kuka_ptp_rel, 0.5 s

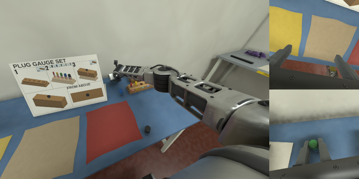R joints 75 5 -95 35 -117 34 34, 730 -77 906, 69 14 -71, 20 -98 0, 21. L joints -25 114 25 102 111 -84 21, 396 404 1088, 0 0 -100, 0 -100 0, 110. Torso joints 458. Base. Head -20 43. Camera 118 -28 1337, 69 -25 -68, -34 -94 0

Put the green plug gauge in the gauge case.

R: PTP_REL {A1 7.67, A2 5.25, A3 1.58, A4 11.29, A5 0.68, A6 8.90, A7 2.58}
R: GRIP(0.0)
